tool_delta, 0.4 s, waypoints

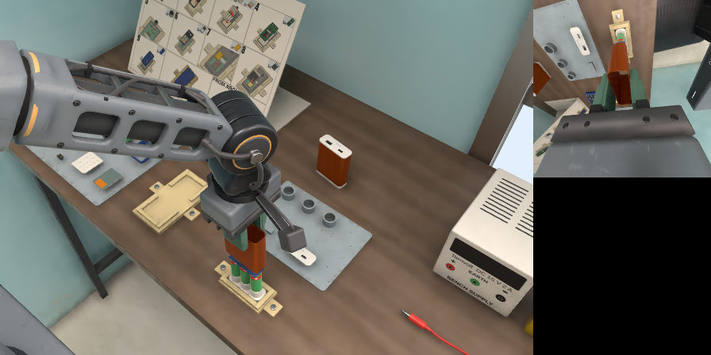R -35 561 396, 0 100 1, -66 1 -75, 24. Camera 732, -1 75 66, 100 1 0

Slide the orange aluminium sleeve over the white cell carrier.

R500500524500500500494
